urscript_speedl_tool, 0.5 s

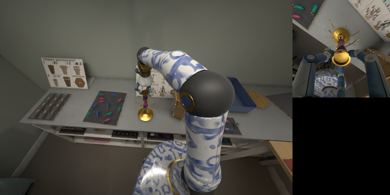R -6 486 421, 0 100 0, 100 0 9, 41, tips 0 -28 146, 24 14 146, -26 14 146. Base. Head 20 52. Camera 1607, 0 79 62, 100 0 0

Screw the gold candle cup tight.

speedl(in_tool([0.000, -0.001, 0.000, 0.00, 0.00, 1.84]), a=5)
rq_move(208)
set_thumb([0.000, -0.010, 0.002])
set_index([0.009, 0.007, 0.004])
set_middle([-0.009, 0.007, 0.003])
set_base([0.000, 0.000, 0.000])
set_head([0.00, 0.00])
